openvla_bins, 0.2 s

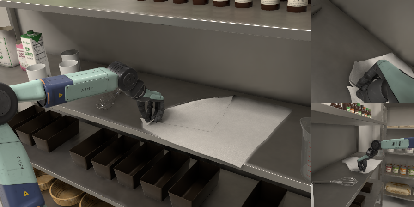R -19 49 1257, 9 88 47, 66 -41 63, 0, tips 12 35 124, 21 50 125, 4 50 125, -13 47 122, -28 49 110. Camera 640, -8 -88 -46

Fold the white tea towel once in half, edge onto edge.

127 127 128 128 128 127 0 128 131 125 128 127 127 128 127 127 128 128 128 128 128 128
